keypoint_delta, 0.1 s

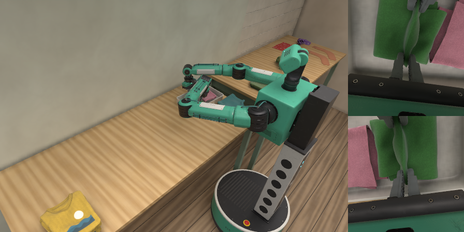R 202 1094 1655, 20 97 -10, -76 10 -64, 8. L 263 1093 1579, -6 97 22, 76 -10 64, 11. Base. Camera 1946, 4 62 78, 100 -6 0

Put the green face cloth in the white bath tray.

R490490491510497508517500514 L492490492508497508516500514 B500500500
